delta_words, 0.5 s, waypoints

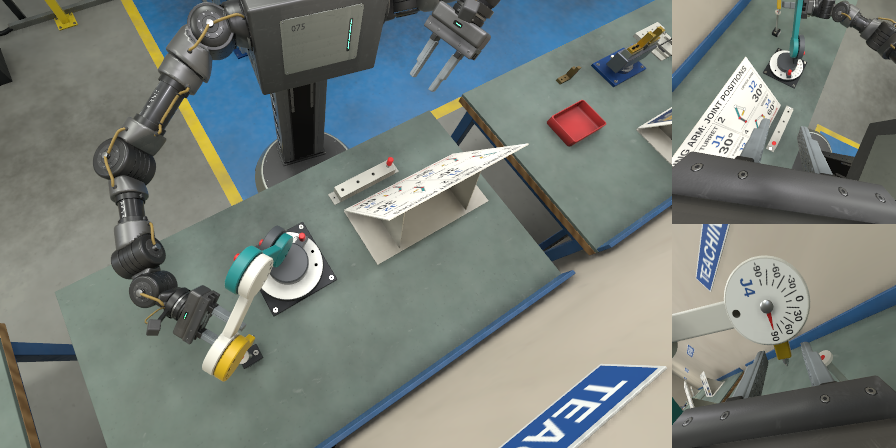R -166 786 35, 88 0 -48, -41 50 -76, 47. L 218 541 525, -42 81 -41, -71 -1 71, 40. Base. Camera 965, 6 93 35, 100 -7 0

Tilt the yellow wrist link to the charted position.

R right 27 down 1 near 14 tipaway 0 close 40 L right 0 tipaway 0 B500500500
